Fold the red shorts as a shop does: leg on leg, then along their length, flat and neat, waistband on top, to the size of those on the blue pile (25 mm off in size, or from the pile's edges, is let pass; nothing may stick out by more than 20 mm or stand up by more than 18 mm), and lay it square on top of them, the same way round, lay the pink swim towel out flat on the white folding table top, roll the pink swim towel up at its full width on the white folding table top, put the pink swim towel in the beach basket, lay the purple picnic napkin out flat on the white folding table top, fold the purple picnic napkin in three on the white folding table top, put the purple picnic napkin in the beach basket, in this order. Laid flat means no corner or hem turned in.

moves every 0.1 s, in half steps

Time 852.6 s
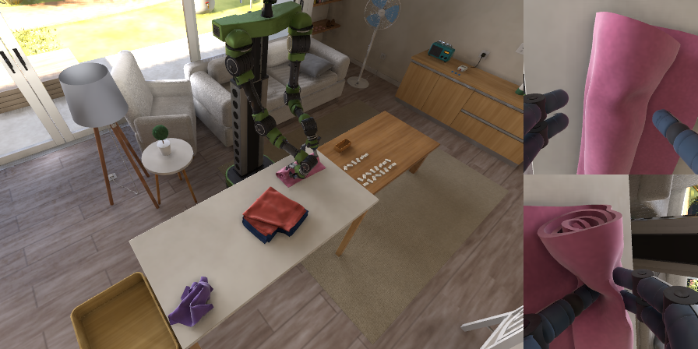C548 R564825556451558566465418546011t500482645i512509648m488511647e525758584 L597820586498600503563504423074t500546645i512455646m488455647e572773684

L483514524464500470500
L486518521465500472500
L491522515467502475500
L494524512469502476500
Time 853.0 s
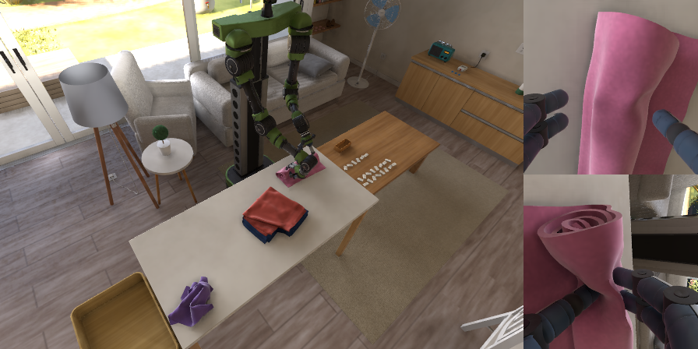C548 R564825556451558566465418546011t500482645i512509648m488511647e525758584 L595822589514598483562478425074t500546645i512455646m488455647e570772699

L496526508470502478500
L501530502471500477500
L506530495473500478500
L507524492480500485500
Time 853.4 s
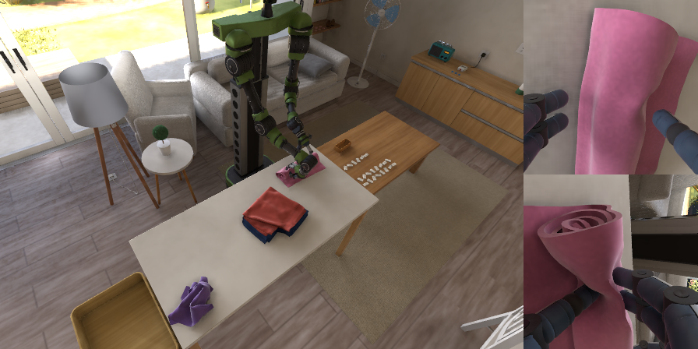C548 R564825556451558565465418546011t500482645i512509648m488511647e525758584 L594826589526591468558459429074t500546645i512455646m488455647e572771707

hold
hold
L504504499
hold
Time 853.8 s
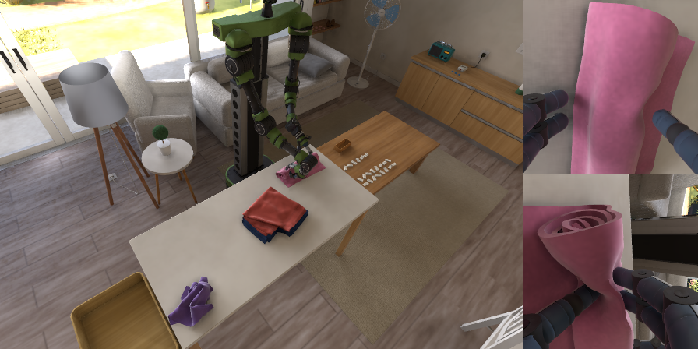C548 R564825556451558565465418546011t500482645i512509648m488511647e525758584 L595827589529588464556453431074t500546645i512455646m488455647e572770707

hold
hold
hold
L506504498
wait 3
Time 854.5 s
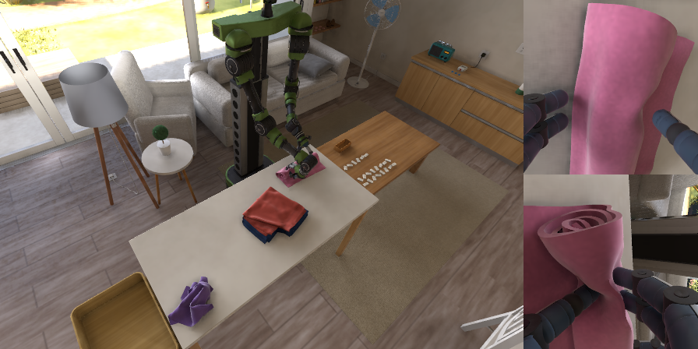C548 R564825556451558565465418546011t500482645i512509648m488511647e525758584 L595827589529588464556453431074t500546645i512455646m488455647e572771707

hold
R510508490488500491500t500503499i500496498m500496498
R515510483476500483500t500497500i500505499m500504499
R515502483465500474500t500491500i500515499m500513499
R509488493461500470500t500490500i500517499m500516499
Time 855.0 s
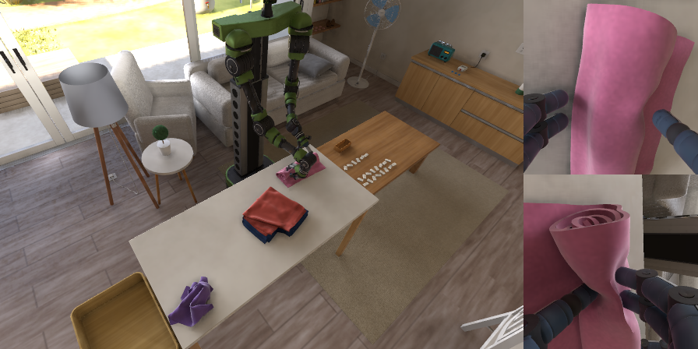C548 R566826554456567559459426554019t500479645i512514647m488516647e521761587 L595827588529589464556453431074t500546645i512455646m488455647e572771707

R504478499458500469500t500491500i500516499m500515499
R500474503461500470500t500496500i500512499
R501480502470500478500i500504500m500503500
Ri500500501
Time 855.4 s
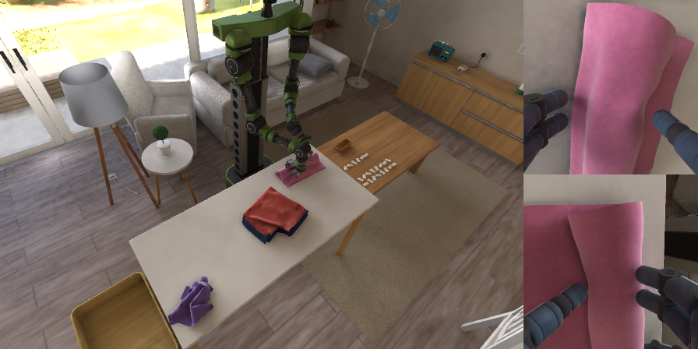C548 R566822554469585542449447568042t500471645i512530646m488530646e510768597 L595827589529588464556453431074t500546645i512455646m488455647e572771707

R503498500i500498500
Ri500498500m500499500
R503502500
R503502500
hold
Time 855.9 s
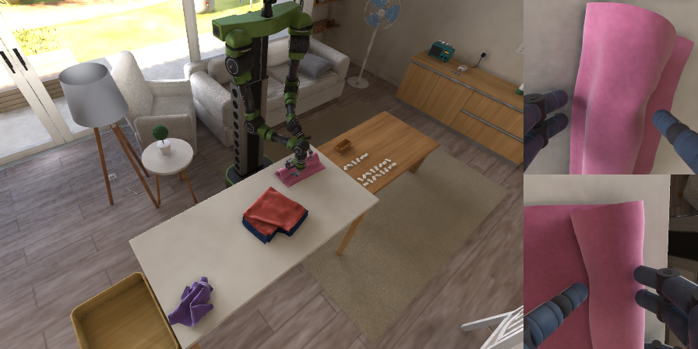C548 R566822554470587540448450569041t500471645i512528647m488529646e509768599 L595827588529588464556453431074t500546645i512455646m488455647e572771707

hold
R500500503487500490500t500493500i500507500m500506500
R498494507474500480500t500485500i500515500m500515500
R495490509463500473500t500484500i500517500m500516500
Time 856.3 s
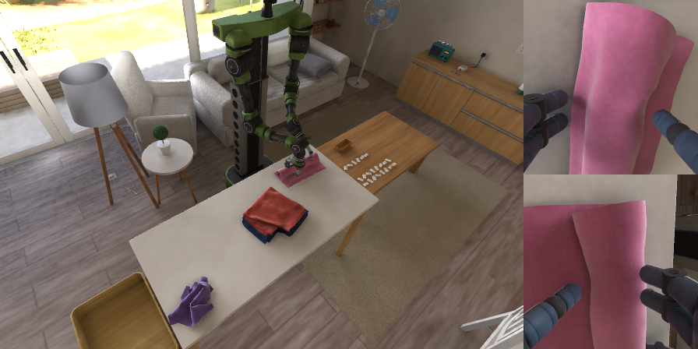C548 R566821554476591533445459573058t500462645i512537647m488537646e506770601 L595827588529589464556453431074t500546645i512455646m488455647e572771707

R494488512459500471500t500488500i500512500
R492494516461500470500m500506500
R488502520461500470500
R485508522462500471500
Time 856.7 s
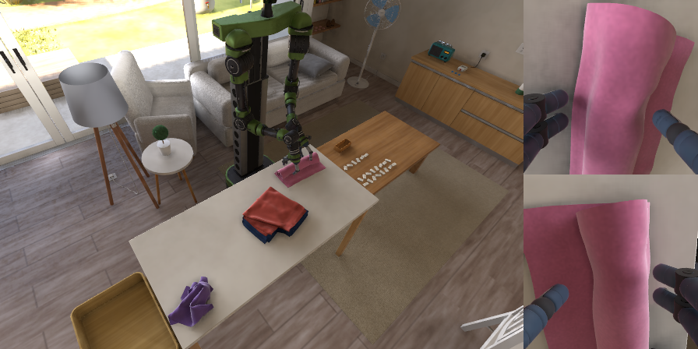C548 R564820556492599511440486579074t500453645i512545647m488545646e492773612 L595827589529589464556453431074t500546645i512455646m488455647e572771707

R483510524462500471500
R481510525462500471500
R483512526462500471500
R487516523465500474500
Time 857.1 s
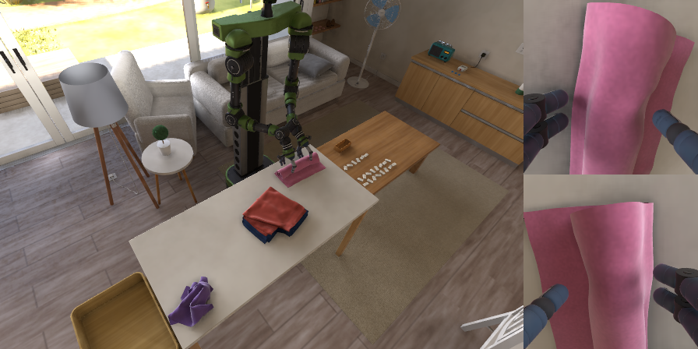C548 R561821559508599490440513579075t500453645i512545647m488545646e476772622 L595827589529588464556453431074t500546645i512455646m488455647e572771707

R491520517467500475500
R494524512469500476500
R497528510471500477500
R502530503470500478500
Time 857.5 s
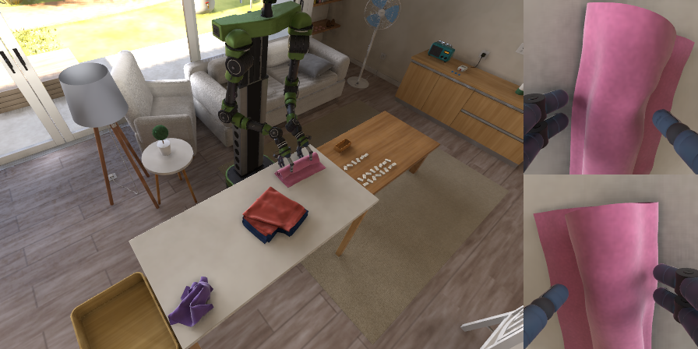C548 R560824561521594473444534575075t500453645i512545647m488545646e465770627 L595827588529588464556453431074t500546645i512455646m488455647e572771707

R509530498473500478500
R510524497480498485500
hold
hold
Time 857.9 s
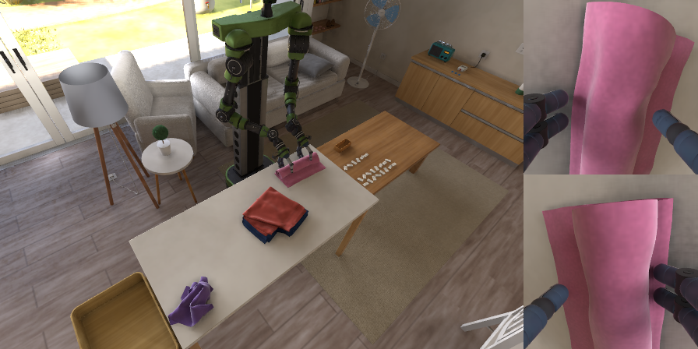C548 R561827560528589463447546571075t500453645i512545647m488545646e461769627 L595827588529588464556453431074t500546645i512455646m488455647e572771707

hold
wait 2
R506504498 L511502491
R511502494i500501500 L518498484
R513500490 L524496476
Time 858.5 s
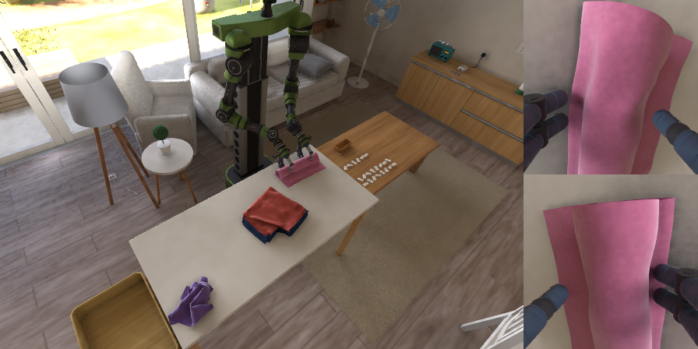C548 R561827560528589463447546571075t500453645i512545647m488545646e462769627 L596827588529588464556453431074t500546645i512455646m488455647e572771706

R514496489 L526496475
R513490490 L522490480
R511482491 L518482484
R513480490 L514478486
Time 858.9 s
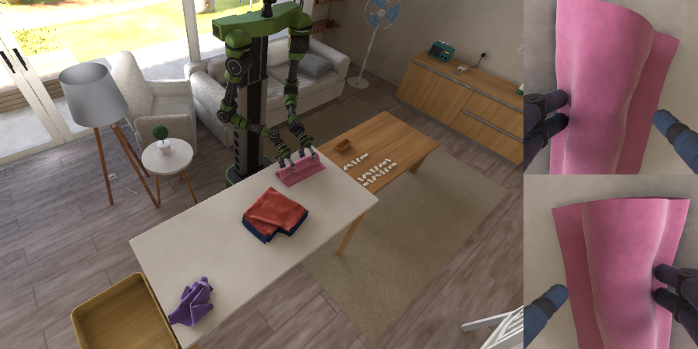C548 R563825558528589463447547571075t500453645i512546647m488545646e463770627 L599825584529589464556453431074t500546645i512455646m488455647e571771703

R514480489 L514480486
R516482488 L514484486
R516484488 L516484485
R516488485 L518486484
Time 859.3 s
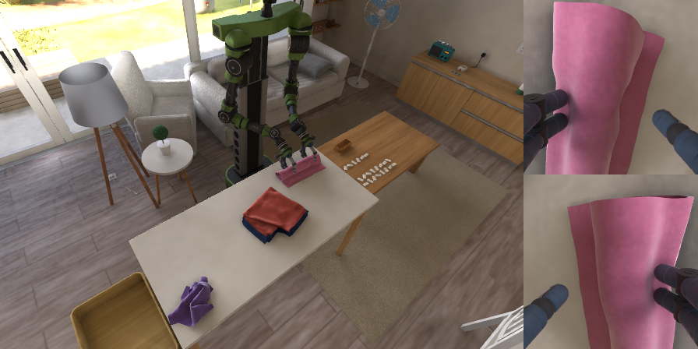C548 R565821555528588463447547571075t500453645i512546647m488545646e465770626 L600822582529589464556453431074t500546645i512455646m488455647e571772701

R518490484 L519486482
R519492482 L519488480
R521492481 L519490480
R521492481 L521492478
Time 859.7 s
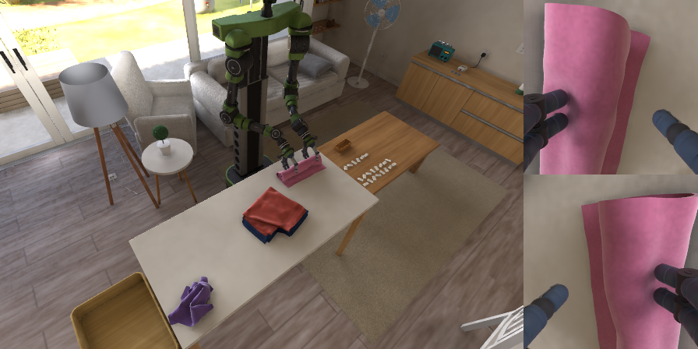C548 R567819552528588463447547571075t500453645i512546647m488545646e468771625 L603819579529589464556453431074t500546645i512455646m488455647e570772698

R521494481 L521492478
R522496480 L521494478
R522496480 L521496478
R521498481 L521498478
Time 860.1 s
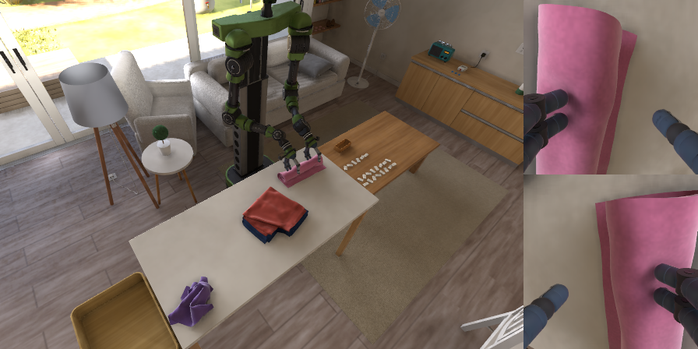C548 R570817549528589463447547571075t500453645i512546647m488545646e472772624 L606817575529588464556453431074t500546645i512455646m488455647e571773695

R519500482 L519500480
R519504482 L521502481
R518504481 L519504480
R519504482 L519502480
